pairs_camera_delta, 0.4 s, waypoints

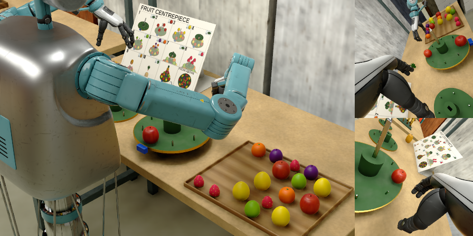R 148 -37 1819, 2 86 51, -30 -48 82, 69, tips 15 5 124, 21 89 126, 4 89 125. L -226 -265 1947, 2 86 51, -98 -8 18, 96, tips 15 12 123, 21 -106 124, 4 -106 125. Base. Camera 1897, -2 -86 -51

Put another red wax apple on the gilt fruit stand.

R: position x=+97 y=+71 z=-91 rotation rx=+0.1 ry=+11.2 rz=+6.4 grip=+1 thumb thumb_x=+0 thumb_y=+0 thumb_z=+0 index index_x=+0 index_y=+0 index_z=+0 middle middle_x=+0 middle_y=+0 middle_z=+0 | L: position x=+0 y=+0 z=+0 rotation rx=+0.0 ry=+0.0 rz=+0.0
